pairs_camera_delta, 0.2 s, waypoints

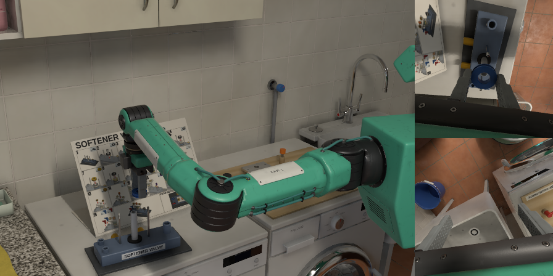R 806 -21 1881, -2 93 36, -97 8 -25, 110. L -190 144 1453, -1 93 38, 47 34 -82, 41. Base. Camera 869, 2 -93 -37

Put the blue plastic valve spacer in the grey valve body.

R: position x=+0 y=+1 z=+0 | L: position x=-16 y=+9 z=-10 rotation rx=-0.3 ry=-0.1 rz=+0.3 grip=-12 | base forward=+0 left=+0 turn_left=+0.0
